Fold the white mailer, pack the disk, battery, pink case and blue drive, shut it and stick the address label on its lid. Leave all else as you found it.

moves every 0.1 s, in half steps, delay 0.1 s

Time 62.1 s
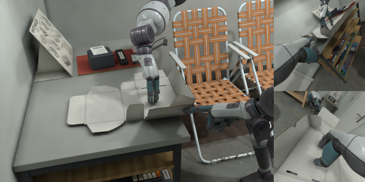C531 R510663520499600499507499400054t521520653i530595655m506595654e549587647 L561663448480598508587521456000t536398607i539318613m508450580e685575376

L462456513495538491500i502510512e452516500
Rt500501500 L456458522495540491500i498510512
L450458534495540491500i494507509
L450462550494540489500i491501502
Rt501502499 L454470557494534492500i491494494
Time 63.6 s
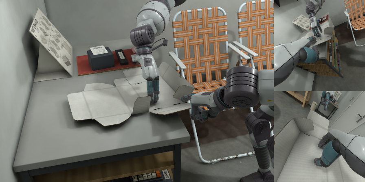C531 R510663520499600499507499400054t521521653i529595655m506595654e549588647 L548647436495600507558509419000t536398607i544323619m508450580e667580377

R506462511 L493444475481506489500i496499500
R502434512 L478418517471510482500e427520512
R496418508502500499500 L468400540462514474500i500500499e386538524
R491406515502502499500 L461392551459514474500i500499498
R490408536 L461396551460512475500i500497496
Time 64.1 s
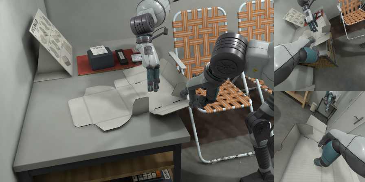C531 R510649522499600500506500400054t521520654i529595655m506595654e549582650 L545629434507599486550484415000t536398607i538324621m508450580e658581378

R491412569e520454558 L474424541471510482500i500494493
R489416596500502500500e534452575 L489458524483504491500
R491428599i501500500e540460576 Li500498497
R495444583e537470563 Li500502502
R497466554 L499500498i500503504
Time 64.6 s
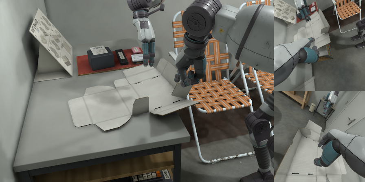C531 R508629541498600499505499400054t521520654i530595655m506595654e554571665 L541616440516594469544466417000t536398607i538320616m508450580e637581384

R496486524
hold
hold
R502500499500502500500 Li500500499
hold
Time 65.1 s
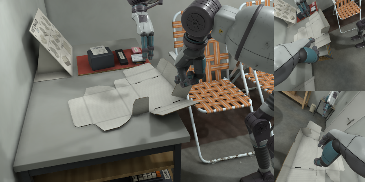C531 R507626546499600500505500400055t521520654i530595655m506595654e557569669 L541616440516594469544465417000t536398607i538322620m508450580e636581384

Li500500499
hold
hold
R497502500 L501502502
hold
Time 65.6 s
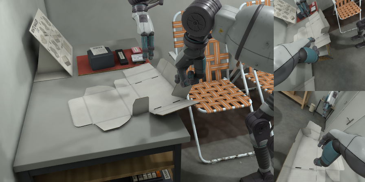C531 R508626546499600500504500400055t521520654i530595655m506595654e558569670 L541616440516594469544465417000t536398607i538323619m508450580e636581384

R497500500
hold
hold
Rt500504499i500502500m500498500
Rt500521500i500518500m499491502
Rt500528496m500482494
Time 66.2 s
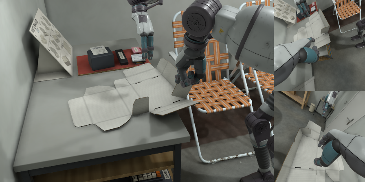C531 R507626546499600500504500400050t521526653i530600655m506592655e557569669 L541616440516594469544465417000t536398607i538323619m508450580e637581384

Rt503536489i501519499m501482494
Rt506535486i503519497m501483493
Rt507532482i503519496m501484491
Rt508529478i503519495m501484491
Rt507525477i502518493m501485490
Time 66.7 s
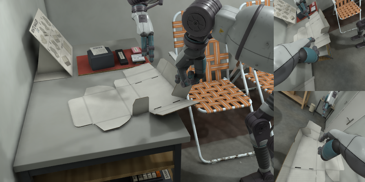C531 R507626546499600500504500400004t528573637i533629652m507566644e557569669 L541616440516594469544465417000t536398607i538323619m508450580e637581384

Rt506520480i502518492m500486489
Rt504515485i501518491m500487488
Rt502511490i501517490m498488488
Rt501506493i501515489m501489487
Rt501503497i501512491m501490487
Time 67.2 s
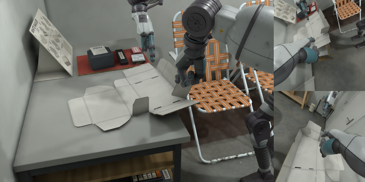C531 R507626546499600500504500400000t535600611i535657639m507545627e557569669 L541616440516594469544465417000t536398607i538323619m508450580e637581384

Ri501512489m501491486
Rt500500499i501511489m500493487 L493502508503502500500t490545539i494541530m500498541
Rt500500499i501509490m500497490 L481504521506504501500t485573547i492562536m498464575
Ri501507492m500499492 L463510540510504503500t486567538i493559528
Rm500501494 L446514561513506507500i497536509m498463534
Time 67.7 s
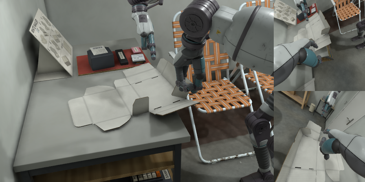C531 R507626546499600500504500400000t536602608i537675622m507534607e557569669 L539617443515595471542468415022t526446648i531368651m507439639e635582385

Rm500501494 L433520576516508508500t498519502i499518502
Rm500502495 L426522584516508508500t500517500i500512500e434532542
Rm500502495 L427524586516508508500i500511500
Rm500502495 L432522585517508509500t500505500i500511500
Rm500502495 L435524582517508509500t499496500i500511500
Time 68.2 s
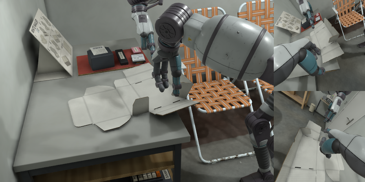C531 R507626546499600500504500400000t536602608i537677619m507537598e557569669 L522622463508598484538482409055t522482653i530400654m506414655e620590394

Rm500503495 L431524580517508509500t499491500i500511500
Rm500503495 L430530579517508509500t500494500i500505500
Rm500503496 L431540577515506509500t500495500i500505500
Rm500503496 L440556566511504507500t500496500e459532551
Rm500503496 L451572551507504505500t500497500i500502500m500501500e471530544
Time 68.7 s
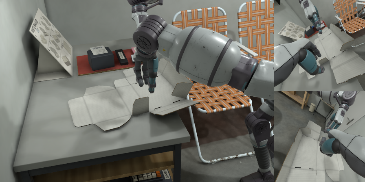C531 R507626546499600500504500400000t536602608i537677619m507541589e557569669 L503631485501600498533498405040t521473653i530413655m506413655e603601411

Rm500503496 L463582534t501488498i500507499m500504499
Rm500503496 L472584522t500499500i501500500m500501500
Rm500504496 L483580514m500499500
Rm500504496 L495574507t499504501i500497501
Rm500504496 L501564502
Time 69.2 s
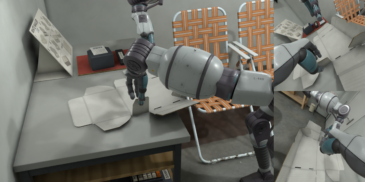C531 R507626546499600500504500400000t536602608i537677619m507546583e557569669 L496650491501600500532500405035t521470653i530414654m506415654e600607418

L502556499
L502542499
L500522500
hold
hold
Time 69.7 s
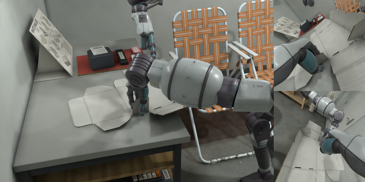C531 R507626546499600500504500400000t536602608i538677619m507550580e557569669 L496660491500600500532500405036t521470653i530413655m506414654e602612420

hold
hold
hold
L502498499
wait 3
Lt500497500i500503500m500502500
Lt500493500i500507500m500505500
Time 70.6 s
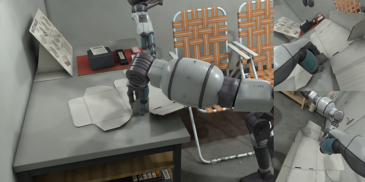C531 R507626546499600500504500400000t536602608i537677619m507550580e557569669 L497660491500600500532500405036t521470653i530413655m506414654e602612420

L498500501
Lt500494500i500507500m500505500
Lt500495500i500507500m500505500
Lt500495500i500507500m500505500
Lt500495500i500507500m500505500
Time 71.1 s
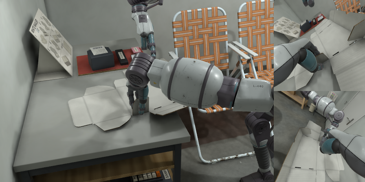C531 R507626546499600500504500400000t536602608i538677619m507550580e557569669 L497660491500600500532500405020t521462654i530423655m506420655e602612420

Lt500495500i500507500m500505500
Lt500495500i500507500m500505500
Lt500495500i500507499m500505500
Lt500495500m500505500
Lt500499500m500505500
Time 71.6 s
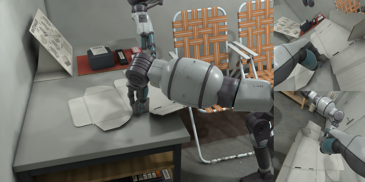C531 R507626546499600500504500400000t536602608i538677619m507550580e557569669 L497660491500600500532500405003t521455654i530433655m506429655e602612420

Lm500505499
Lt500491497i500506498m500502499
Lt502477492i499515494m501505497
L502500499t504465485i499523490m501508495
Lt505463483i499526488m501510495
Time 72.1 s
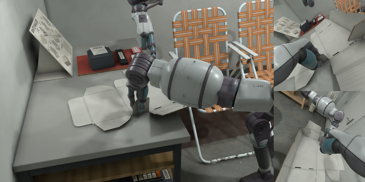C531 R507626546499600500504500400000t536602608i537677619m507550580e557569669 L497660491500600500532500405000t521453653i530434655m506433654e602612420

Li499526487m500511494
L500500500
L500498500
R500500503
R493502511500498500500 L499498498
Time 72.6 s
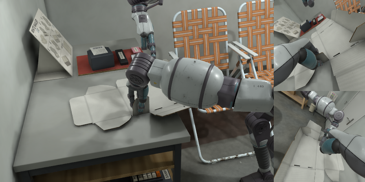C531 R507626546499600500504500400000t536602608i538677619m507550580e557569669 L497660491500600500532500405000t521451653i531435655m505433654e602612420

R483506524502496499500 L498498494500502500500
R465512540502494499500 L496500485500504500500
R454516554503492500500 L494500477500506500500
R446520563503492500500 L494500469500510500500
R445520566503492500500e504500505 L495498465500510503500
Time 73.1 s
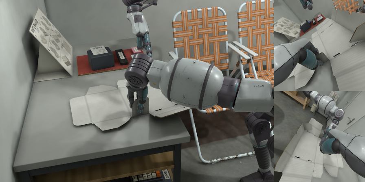C531 R501628553499600500508501400000t536602608i538677619m507550580e559570671 L496659488500600500529500404000t522451653i531435655m505433654e602612419

R445522566504490502500e501498502 L497498467498510507500
R447522565504490502500e498500497 L501496469496510514500
R447522562506490501500 L503492475495510519500
R446522563504492499500 L508490478493508526500
R444520565504492499500 L512490486493506533500e553504458
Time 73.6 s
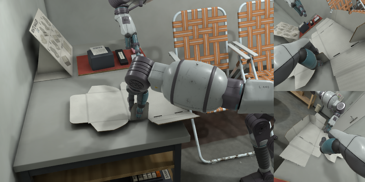C531 R488633570498600503517503401000t536602608i538677619m507550580e559571671 L495658480491600498521500402000t522451653i531435655m505433654e605610416

R444520568504490502500 L518488494492504542500
R444522565504490502500 L526488500492502545500
R445526559504492502500e483502478 L528490503492500547500
R452528549504494502500e481500476 L528494503493500546500
R462530535504494502500 L525498506494502541500
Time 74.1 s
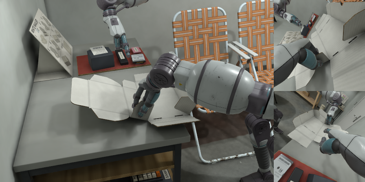C531 R473639586498600504524505403000t536602608i538677619m507550580e556573667 L498656478457590491519499402000t522451653i531435655m505433654e621613406

R472536517 L519498505495502535500
R475542504 L517500505495502529500
R481540495 L511500501496500521500
R484530492 L508498501497500512500
R491518495
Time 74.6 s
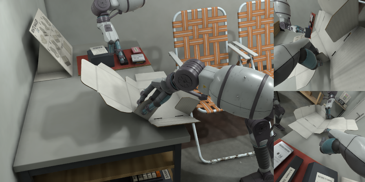C531 R466648590498600506527506404000t536602608i538677619m507550580e553576661 L502655479434574488518500402000t522451653i531435655m505433654e635617401

L503502500500502503500
L500502500
hold
hold
hold
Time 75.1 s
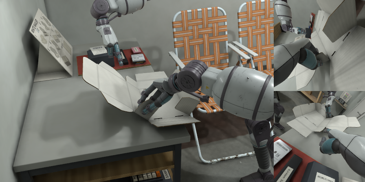C531 R465650590497600506527507404000t536602608i538677619m507550580e552577659 L503654479432572488518500402000t522451653i531435655m505433654e636617401

R503522498500504500500
R508544494499506498500 Li497526487
R517566492499510498500e509524505
R520570489497510500500e513524510
R522562480498508501500
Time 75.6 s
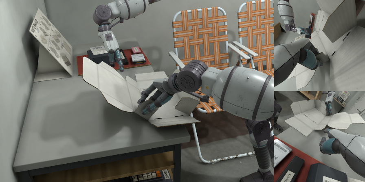C531 R467660588499600506522506403000t536602608i538677619m507550580e553580659 L503655479432572488518500402000t521451653i530435655m505433654e636617401

R520548467
R515534460
R513526464
R511514478500500500500 L494500499501500492500
R512506493503500500500 L489500499502500480500
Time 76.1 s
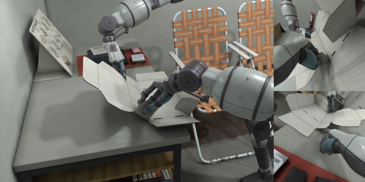C531 R471670581498600505520506402000t536602608i538677619m507550580e554586658 L503655479432573488518500402000t521451653i530435655m505433654e636617401

R514498504504500502500 L480500498504498469500
R515494506504502502500 L475504497506498459500
R514488504504502502500 L472506497507500454500
R511486504506502501500 L473508496507500451500
R507486499 L476508496506500457500
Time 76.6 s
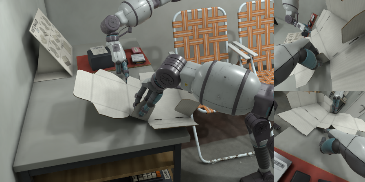C531 R474668582497599510518510402000t536602608i537677619m507550580e556584662 L498657478462592492517499402000t521451653i530435655m505433654e619613407

R503486498504500499500i500500501 L479508496506500462500
R502488496503500500500 L486506498503498475500
L492502499500498484500
R502496499i501499501
Ri501504494 L500498500500500497500
